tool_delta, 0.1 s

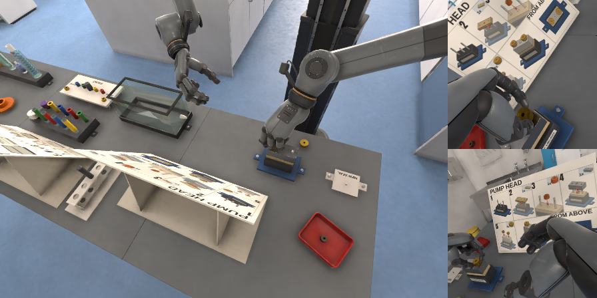R -81 449 490, 76 55 -34, -42 1 -91, 62, tips 17 7 124, 27 86 124, 6 86 124, -13 40 66. L 98 529 348, 2 100 0, 74 -2 67, 7, tips 16 -31 123, 25 -65 124, 6 -44 68, -13 -41 60. Base. Camera 1420, -7 85 53, 100 8 0

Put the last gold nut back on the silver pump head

R500501500500500500501t500500500i500500500m500500500r500500500 L494496500501500544501t501501500i500499500m500500502r500500502 B500500500
